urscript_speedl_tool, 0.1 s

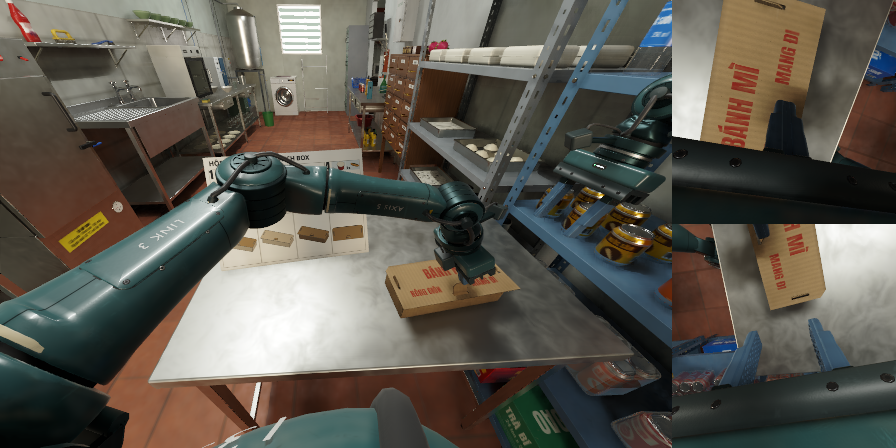R 422 253 344, -26 97 -4, -16 0 99, 53. L 274 376 310, 42 90 8, 19 0 -98, 0. Base. Camera 1297, 0 60 80, 100 0 0

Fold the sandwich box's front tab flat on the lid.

speedl(in_tool([0.000, 0.000, 0.000, 0.00, 0.00, 0.00]), a=5) # right
rq_move(133) # right
speedl(in_tool([-0.011, -0.020, 0.018, 0.00, 0.00, 0.00]), a=5) # left
rq_move(254) # left
set_base([0.000, 0.000, 0.00])
